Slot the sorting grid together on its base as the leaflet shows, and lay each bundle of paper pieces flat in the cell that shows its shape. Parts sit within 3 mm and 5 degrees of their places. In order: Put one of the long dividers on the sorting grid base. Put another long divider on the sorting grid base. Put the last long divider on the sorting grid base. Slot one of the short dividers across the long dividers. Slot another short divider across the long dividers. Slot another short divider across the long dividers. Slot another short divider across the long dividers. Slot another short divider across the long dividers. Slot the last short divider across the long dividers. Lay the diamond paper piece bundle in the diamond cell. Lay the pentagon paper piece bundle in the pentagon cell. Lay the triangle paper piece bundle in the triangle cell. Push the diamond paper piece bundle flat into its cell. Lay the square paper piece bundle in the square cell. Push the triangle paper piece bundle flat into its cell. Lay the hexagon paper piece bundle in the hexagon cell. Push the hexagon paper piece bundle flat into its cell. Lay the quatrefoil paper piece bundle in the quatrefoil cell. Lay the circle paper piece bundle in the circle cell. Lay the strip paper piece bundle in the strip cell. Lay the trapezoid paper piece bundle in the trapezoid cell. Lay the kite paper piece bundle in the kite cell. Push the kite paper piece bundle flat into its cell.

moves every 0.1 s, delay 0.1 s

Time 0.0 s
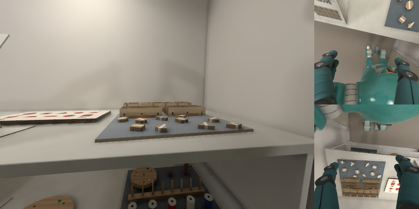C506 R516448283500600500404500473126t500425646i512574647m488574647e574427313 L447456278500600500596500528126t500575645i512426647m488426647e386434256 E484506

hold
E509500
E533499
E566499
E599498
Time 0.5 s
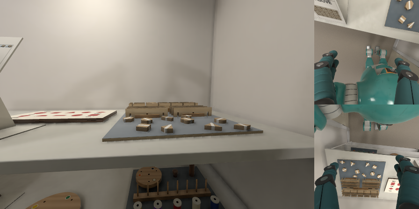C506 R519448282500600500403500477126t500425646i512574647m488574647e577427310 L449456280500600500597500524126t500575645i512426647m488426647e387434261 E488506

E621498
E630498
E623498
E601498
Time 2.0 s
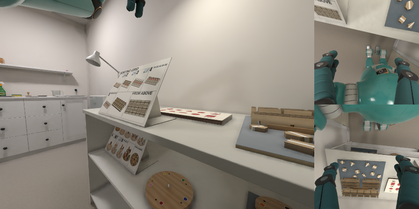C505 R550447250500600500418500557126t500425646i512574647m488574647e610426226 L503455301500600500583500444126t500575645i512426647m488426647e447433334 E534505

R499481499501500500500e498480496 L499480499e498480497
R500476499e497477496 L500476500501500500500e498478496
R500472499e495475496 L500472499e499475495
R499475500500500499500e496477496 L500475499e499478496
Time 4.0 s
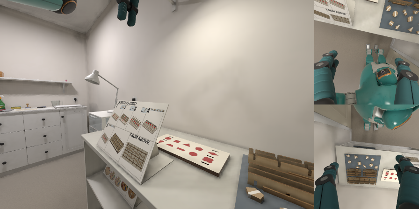C505 R545456247500600500418500557126t500425646i512574647m488574647e599433209 L497464297500600500582500443126t500575645i512426647m488426647e436440320 E534505

hold
R499498498 L499498498
hold
B502503503
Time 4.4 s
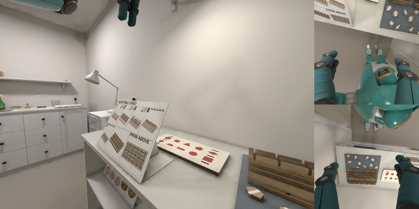C505 R545456247500600500418500557126t500425646i512574647m488574647e599433210 L497463297500600500582500443126t500575645i512426647m488426647e436440320 E534505

B506508507
B509513511
B512517515
B515521519
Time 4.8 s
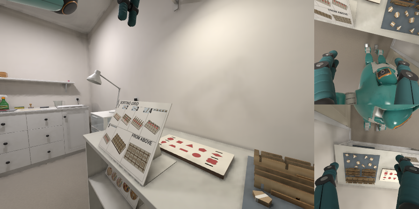C505 R543456250500600500417500556126t500425646i512574647m488574647e597433215 L495463299500600500583500444126t500575645i512426647m488426647e433440323 E534505

B517525522
B519528525
B521531528
B523533530
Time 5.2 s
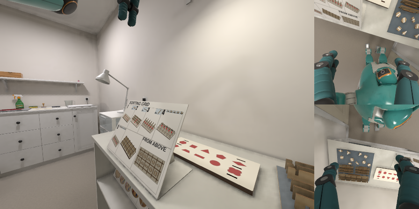C504 R548453249500600500416500554126t500425646i512574647m488574647e602430213 L499460298500600500584500446126t500575645i512426647m488426647e437437320 E534505

B525536532
B525537533
B526538534
B526538534
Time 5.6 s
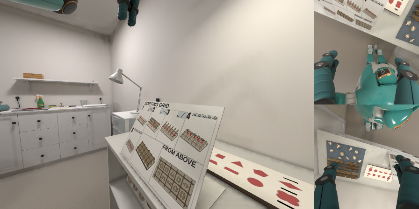C505 R547454251500600500417500555126t500425646i512574647m488574647e601432214 L499462300500600500583500445126t500575645i512426647m488426647e437439323 E534505

B526538534
B525538533
B524537532
B524535531
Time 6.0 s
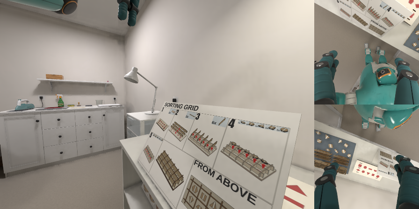C505 R548454251500600500417500556126t500425646i512574647m488574647e602432214 L500462301500600500583500444126t500575645i512426647m488426647e438439323 E534505

B522532529
B520528526
B518525523
B515522519
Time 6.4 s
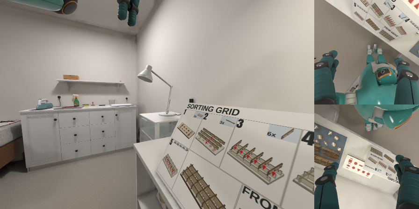C505 R550459249500600500417500555126t500425646i512574647m488574647e604437213 L502467299500600500583500445126t500575645i512426647m488426647e440443321 E534505

B513519516
B510514513
B507509509
L501499498500500500500 B503505504
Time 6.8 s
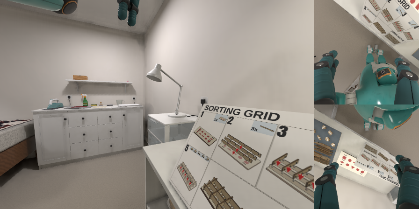C505 R551454252500600500416500554126t500425646i512574647m488574647e606432217 L503462301500600500584500446126t500575645i512426647m488426647e441438323 E534505

hold
hold
hold
hold
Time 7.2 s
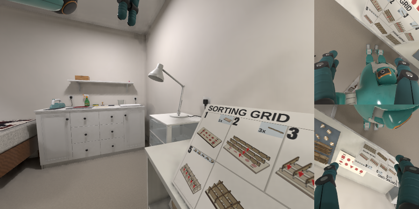C505 R550449245500600500417500556126t500425646i512574647m488574647e604427208 L503456295500600500582500443126t500575645i512426647m488426647e441433319 E534505

hold
hold
hold
E498500
E486503
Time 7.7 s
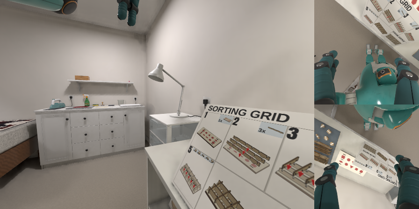C505 R550449245500600500417500556126t500425646i512574647m488574647e604427208 L503456295500600500583500444126t500575645i512426647m488426647e441433319 E534505

E461509
E429518
E398526
E372532
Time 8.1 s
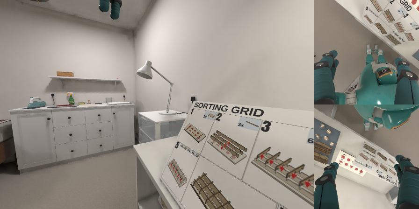C506 R547453250500600500412500548126t500425646i512574647m488574647e605431219 L495460296500600500588500452126t500575645i512426647m488426647e432437313 E527507

E354536
E344539
E346538
E357536
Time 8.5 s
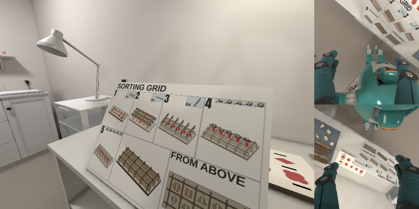C514 R528450271500600500400500496126t500425646i512574647m488574647e593428273 L460457282500600500600500504126t500575645i512426647m488426647e396434264 E493515

E377531
E406523
E441515
hold
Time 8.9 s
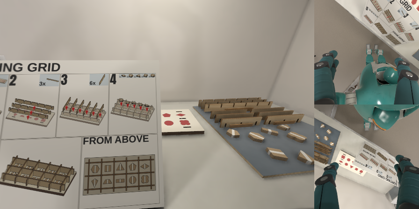C523 R496447279500600500421500439126t500425646i512574647m488574647e548425319 L434455250500600500579500561126t500575645i512426647m488426647e392432199 E460524

hold
hold
hold
hold
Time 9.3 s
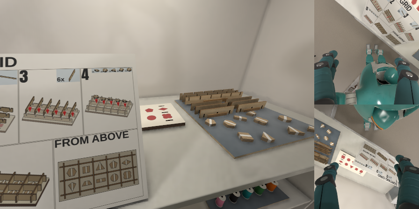C526 R490445279500600500430500429126t500425646i512574647m488574647e536423326 L432453242500600500571500571126t500575645i512426647m488426647e398430186 E454525

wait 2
B501500500
B504499500
B506498500
B507498500
B506498500
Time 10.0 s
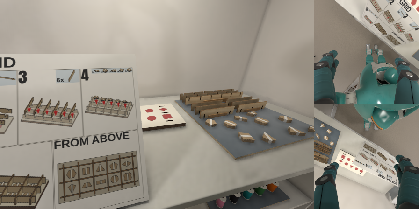C526 R489445280500600500430500429126t500425646i512574647m488574647e535423327 L431453242500600500570500571126t500575645i512426647m488426647e397430187 E454525

hold
hold
hold
hold
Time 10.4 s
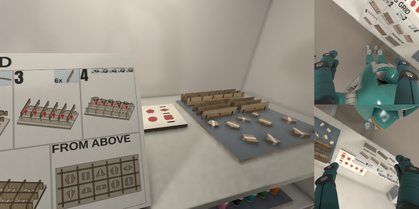C525 R487445281500600500430500428126t500425646i512574647m488574647e533423327 L430452242500600500570500572126t500575645i512426647m488426647e396430186 E454525

hold
hold
hold
hold
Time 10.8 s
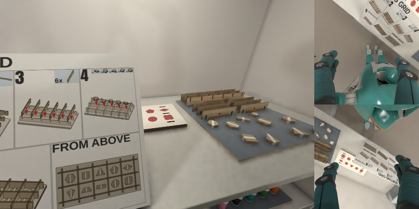C525 R487445281500600500430500428126t500425646i512574647m488574647e533423328 L430453243500600500570500572126t500575645i512426647m488426647e396430186 E454525

hold
hold
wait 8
R502502502500501500500
R504504505500502500500t500501500e512498502
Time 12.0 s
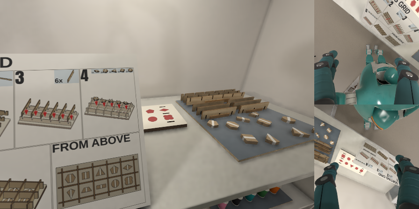C525 R487445281500600500430500428126t500425646i512574647m488574647e533423328 L430452243500600500570500572126t500575645i512426647m488426647e396430186 E454525

R506505507500504500500t500504501i500497501m500497501e517497502
R509505509500505500500t500503500i500497500m500497500e519498503
R512508513500507500500t500504501i500497501m500497501e529498503
R516515519500510500500t500510503i500492502m500492502e535502505
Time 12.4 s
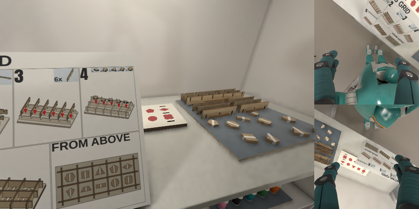C525 R491448280500600500427500432126t500428646i512572647m488572647e540424325 L431454239500600500569500572126t500575645i512426647m488426647e398431182 E454525

R521520526500513500500t500503499i500497499m500497499e541510507
R525524531500515500500
R528524534500517500500t500499497i500499498m500499498
R529523534500518500500t500503499i500497499m500497499
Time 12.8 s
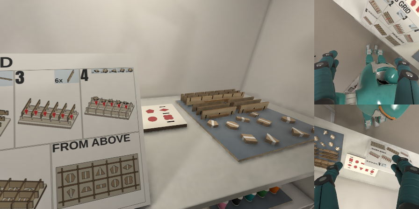C525 R500456296500600500414500449117t500433646i512567647m488567647e561428332 L429453243500600500570500572126t500575645i512426647m488426647e396430186 E454525

R529526533500518500500i500495500m500495500
R528526532500518500500t500508500i500495500m500495500
R528525533500518500500t500503500i500495500m500495500
R528525534501518499500t500506500i500491500m500491500
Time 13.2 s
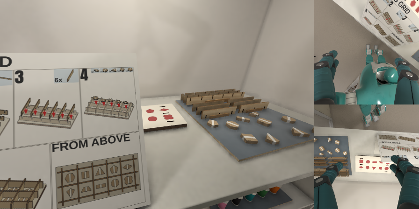C525 R511466309500600499404500472108t500437645i512562647m488562647e577434330 L430452243500600500570500572126t500575645i512426647m488426647e396429186 E454525

R528525535501518499500t500508500i500495500m500495500
R527524534500518500500t500509500i500492500m500492500
R527524534500518500500t500507500
R527526534501518500500t500506500i500491500m500491500
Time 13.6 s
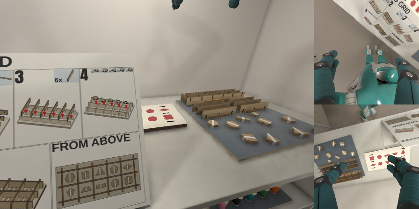C525 R523477324500600499400500499091t500446645i512554646m488554646e595439323 L430452243500600500570500572126t500575645i512426647m488426647e396429186 E454525

R528526533501518500500t500506500i500495500m500495500
R528525533501518500500t500507500i500495500m500495500
R528524534501518500500t500507500i500495500m500495500
R527523536501518500500t500507500i500491500m500491500
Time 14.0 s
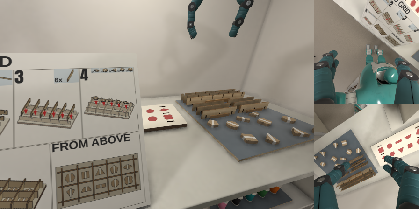C525 R537489340500600500404500529075t500455645i512546646m488546646e606440313 L430452243500600500570500572126t500575645i512426647m488426647e396429186 E454525

R527523536500518500500t500506500i500495500m500495500e507502494
R526524535500518500500t500509500i500492500m500492500e504503497
R527525535501518500500t500504500i500495500m500495500e502502499
R529527535501518499500t500505500i500491500m500491500
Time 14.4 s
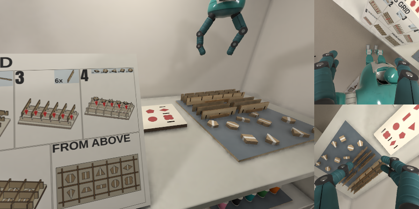C525 R547498354500600499414500551061t500462645i512540646m488540646e608441311 L430452243500600500570500572126t500575645i512426647m488426647e396430186 E454525

R529525536501518500500t500505500i500495500m500495500
R529526536501518500500t500509500i500492500m500492500
R528524536501518500500t500505500i500495500m500495500
R528524535501518500500t500505500i500492500m500492500
